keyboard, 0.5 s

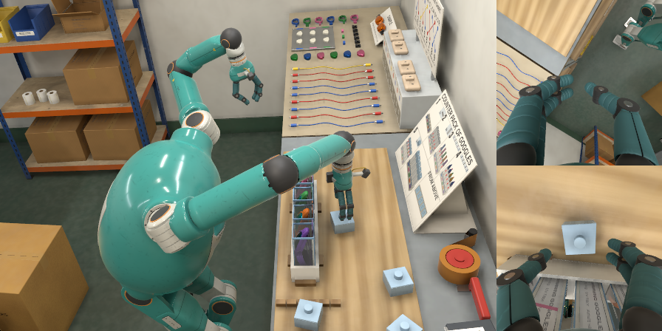R 172 1122 1236, -1 100 0, 11 0 -99, 84, tips 0 -51 145, 12 50 147, -12 50 147. L -92 952 1642, 18 98 -1, -89 16 -42, 16, tips 0 17 145, 12 -16 146, -12 -16 147. Base. Camera 1220, -6 60 79, 99 11 0

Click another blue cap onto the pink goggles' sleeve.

R> d3 f45 s2 x13 thumb 0 10 0 index 0 -8 0 middle 0 -9 0 L> x1
